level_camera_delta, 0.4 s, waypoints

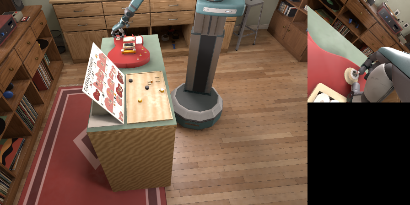R -307 824 1533, 0 100 6, -100 0 6, 12, tips 17 28 107, 18 66 108, 7 44 74. Base. Camera 1728, -2 72 69, 100 2 0

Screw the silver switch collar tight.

R491501502500500500501t500500500i500499500m500500500
